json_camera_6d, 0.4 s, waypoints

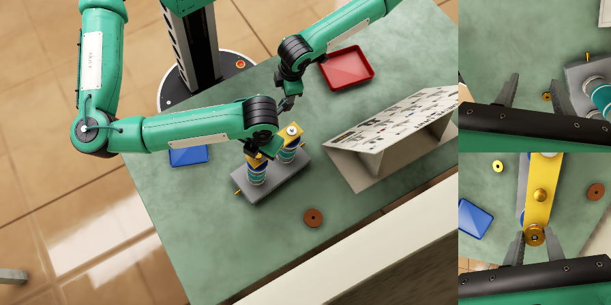R 75 1 966, 5 36 93, 82 51 -24, 31. L 178 -180 1147, 5 36 93, 16 92 -36, 50. Base. Camera 1155, -5 -36 -93
{"right": {"position": [0.075, 0.001, 0.966], "rotation": [0.565, -0.779, 0.272, 0.824, 0.514, -0.238], "gripper": 0.031}, "left": {"position": [0.178, -0.180, 1.147], "rotation": [0.986, -0.169, 0.017, 0.163, 0.918, -0.360], "gripper": 0.050}, "base": [0.000, 0.000, 0.000]}

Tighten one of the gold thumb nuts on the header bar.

{"right": {"position": [0.075, 0.000, 0.965], "rotation": [0.896, -0.428, 0.122, 0.443, 0.830, -0.340], "gripper": 0.025}, "left": {"position": [0.179, -0.180, 1.147], "rotation": [0.986, -0.168, 0.021, 0.164, 0.920, -0.356], "gripper": 0.050}, "base": [0.000, 0.000, 0.000]}
